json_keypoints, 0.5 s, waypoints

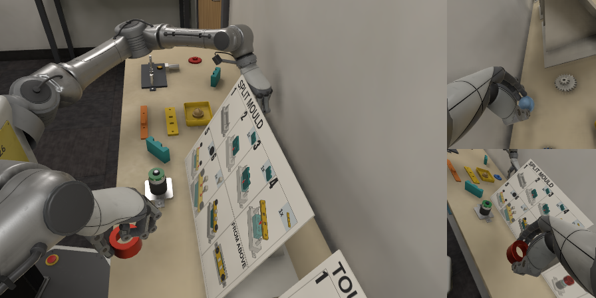R 430 -100 154, 0 -1 -100, 71 71 0, 45, tips 13 18 134, 26 79 136, 7 79 135, -12 47 60. L 649 451 53, 0 0 -100, -70 71 0, 28, tips 15 -27 134, 26 -72 136, 7 -71 135, -11 -46 62. Camera 602 -385 625, -4 75 -66, 100 8 4
{"right": {"points": [429.8, -99.0, 273.8, 407.0, -122.5, 153.9, 452.6, -76.8, 153.7], "thumb": [13.3, 18.2, 134.1], "index": [26.1, 79.0, 135.6], "middle": [6.7, 79.0, 135.2], "ring": [-11.6, 47.0, 60.3]}, "left": {"points": [649.0, 451.7, 173.0, 631.8, 468.4, 52.9, 665.7, 434.2, 53.0], "thumb": [14.7, -27.1, 133.8], "index": [25.7, -72.0, 135.9], "middle": [7.0, -70.9, 135.4], "ring": [-11.2, -46.1, 61.8]}}

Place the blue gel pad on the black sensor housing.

{"right": {"points": [429.8, -99.2, 274.0, 412.0, -117.5, 154.1, 447.4, -82.0, 153.9], "thumb": [9.2, 41.1, 130.0], "index": [24.7, 67.2, 133.0], "middle": [6.6, 68.6, 132.5], "ring": [-11.1, 46.4, 60.4]}, "left": {"points": [605.1, 446.7, 214.0, 594.5, 459.3, 94.0, 615.5, 433.6, 94.0], "thumb": [15.7, -35.1, 132.8], "index": [25.4, -68.0, 134.2], "middle": [7.0, -68.2, 134.6], "ring": [-11.1, -45.7, 61.1]}}
